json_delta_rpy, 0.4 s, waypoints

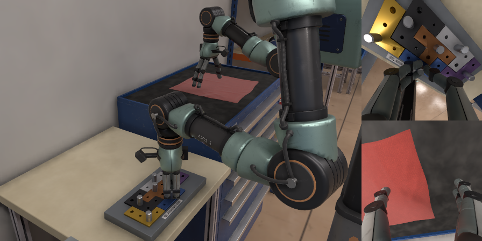R 544 -237 1033, 0 0 -100, 0 100 0, 126, tips 0 -75 146, 12 74 147, -12 74 147. L 284 247 904, 2 -5 -100, 72 -70 5, 0, tips 0 11 145, 12 -6 145, -12 -7 146. Base. Camera -161 718 1416, 60 -68 -43, -74 -67 2

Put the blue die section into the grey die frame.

{"right": {"position": {"x": 0.1, "y": -0.4, "z": -0.1}, "rotation": {"roll": 0.0, "pitch": -0.1, "yaw": 0.0}, "index": {"index_x": 0.0, "index_y": -0.1, "index_z": 0.0}, "middle": {"middle_x": 0.0, "middle_y": -0.1, "middle_z": 0.0}}, "left": {"position": {"x": 0.2, "y": 0.1, "z": 0.3}, "grip": 0.48, "thumb": {"thumb_x": 0.0, "thumb_y": 28.5, "thumb_z": 0.4}, "index": {"index_x": 0.0, "index_y": -32.9, "index_z": 0.9}, "middle": {"middle_x": 0.0, "middle_y": -32.9, "middle_z": 0.8}}, "base": {"forward": -0.3, "left": 0.0, "turn_left": 0.0}}
